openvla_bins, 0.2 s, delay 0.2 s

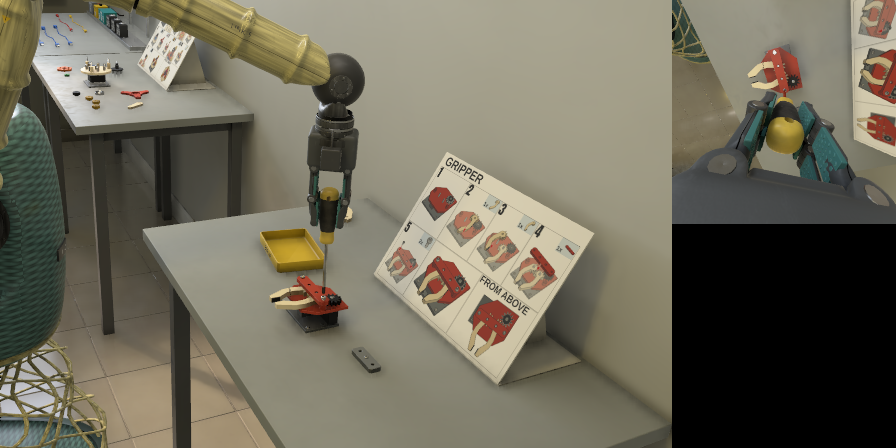R -13 -20 1328, -7 91 41, 99 9 -4, 31. Base. Camera 769, 7 -91 -41

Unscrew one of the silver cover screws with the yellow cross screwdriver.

128 132 131 129 111 121 2 128 128 128
